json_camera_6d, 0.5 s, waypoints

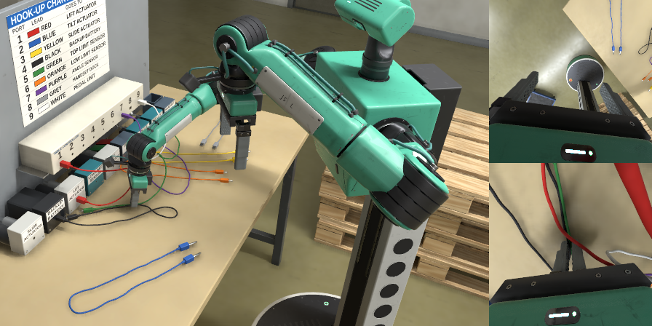R -358 126 1825, -21 83 51, -28 -55 78, 7. L -22 -34 1060, -8 83 56, -25 -56 79, 110. Base. Camera 1968, 8 -83 -56
{"right": {"position": [-0.358, 0.126, 1.825], "rotation": [-0.935, -0.019, -0.354, -0.284, -0.554, 0.782], "gripper": 0.007}, "left": {"position": [-0.022, -0.034, 1.060], "rotation": [-0.965, 0.080, -0.250, -0.251, -0.558, 0.791], "gripper": 0.110}, "base": [0.000, 0.000, 0.000]}

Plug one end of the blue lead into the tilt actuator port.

{"right": {"position": [-0.285, 0.155, 1.784], "rotation": [-0.981, -0.163, -0.109, 0.001, -0.559, 0.829], "gripper": 0.000}, "left": {"position": [-0.022, -0.033, 1.060], "rotation": [-0.965, 0.079, -0.251, -0.251, -0.559, 0.791], "gripper": 0.110}, "base": [0.000, 0.000, 0.000]}
